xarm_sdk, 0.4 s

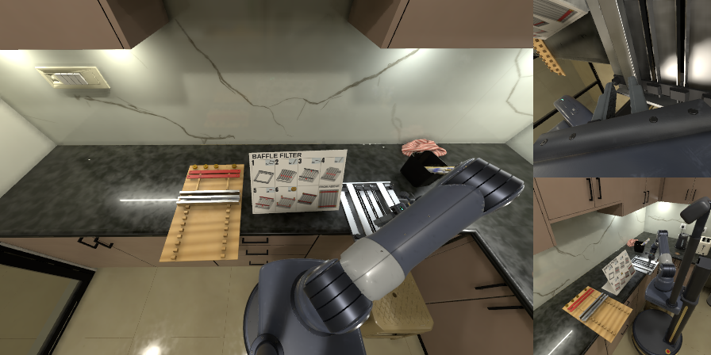R 332 -321 77, -8 69 -72, 2 -72 -70, 21. Base. Head 0 52. Camera 16 152 787, 62 0 -78, 0 -100 0
arm.set_servo_cartesian([332.4, -321.0, 76.9, -135.9, 2.3, 4.2])
arm.set_gripper_position(163)
base.move(0.0, 0.0, 0.0)
head.move(0.0, 51.5)

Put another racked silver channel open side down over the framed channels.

arm.set_servo_cartesian([330.7, -322.1, 84.0, -137.8, 3.0, 4.5])
base.move(0.1, 0.0, 0.0)
